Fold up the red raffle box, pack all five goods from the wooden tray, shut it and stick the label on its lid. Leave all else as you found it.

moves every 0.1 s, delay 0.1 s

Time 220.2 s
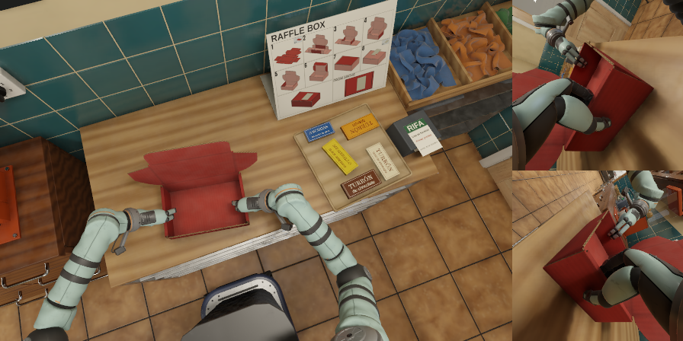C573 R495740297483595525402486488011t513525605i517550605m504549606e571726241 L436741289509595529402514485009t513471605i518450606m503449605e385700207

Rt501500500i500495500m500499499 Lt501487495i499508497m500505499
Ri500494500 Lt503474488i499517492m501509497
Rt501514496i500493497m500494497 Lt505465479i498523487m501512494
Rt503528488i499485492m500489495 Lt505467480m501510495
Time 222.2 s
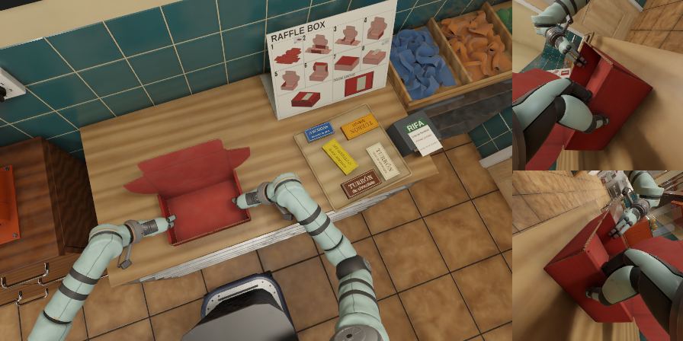C573 R494740299481595522404486475003t512529604i517544605m502546606e570723247 L437741283504595530405514470003t512467604i518452605m503451604e381701200

Rt502512496i500493497m501496498 Lt502489496i500508497m500504498
Rt500499500i500501500m499500500 L501498499t500501500i500499500m500499500
R500498499t499499500m499501500 L501497499
R500497499t500499500i499502500m499502500 Lt500501500i500498500m500498500
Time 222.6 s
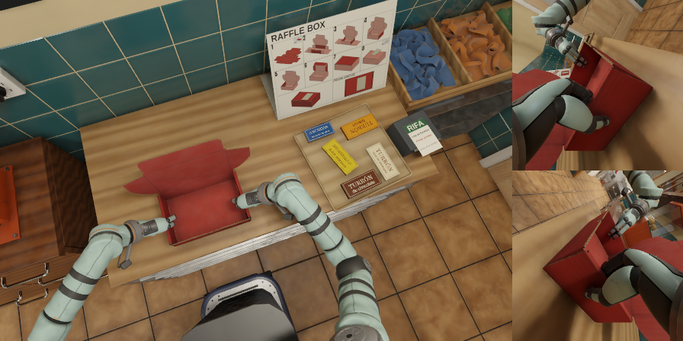C573 R494740299480595522404486474006t512527605i518545605m503547606e570723247 L437740283504595530405514471007t512470604i518451605m503450605e381701200

R500496499t500499500i500502500m499503500 L500497499t500501500i500498500m500497500
R501494498t500497499i500505500m499506499 L501494498t500505500i500495500m500495500
R503478492501498498500t501491499i500511500m500511499e504494507 L505479491500499502500t500513500i500490500m500489501
R506460487501498496500t501487499i500515500m501514499e510485516 L506463482499497503500t501516499i500489500m500488500
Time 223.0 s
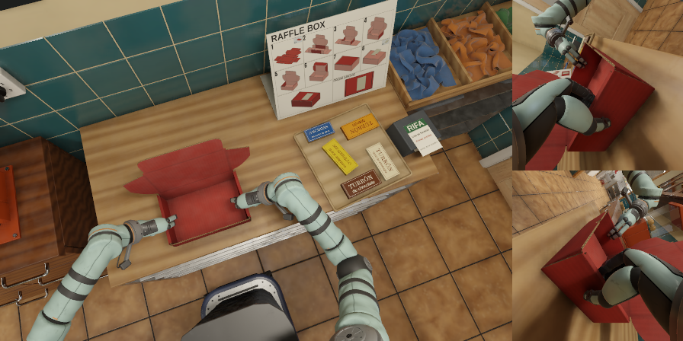C573 R494737299480595522404486474013t511524604i517549605m502551606e571723247 L437738283504595530405513470014t512473604i518447605m503446605e381700200

R509460489498503497500t501492500e514482518 L496461477498493501500t501511500m500492500
R512469494494509499500m501506500e514485513 L482467475497490498500t500504500m500497500
R512479499491513500500e511489508 L467478476496488494500
R510487503490515501500e509493503 L456488479496486492500
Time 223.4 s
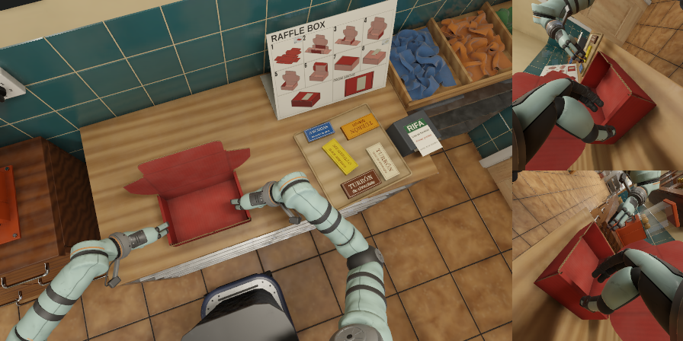C573 R499722295485597519402488483035t512515604i517562605m503563605e576717253 L432723273501596528410512459036t513485604i518437605m503436605e373691194

R510491505491515501500e508495501 L452492479496485491500
R511492505491515501500e508495500 L452492478496485491500
R512492504491515501500e508495500 L452491479497485492500
R511492504491515501500 L452490479497485492500
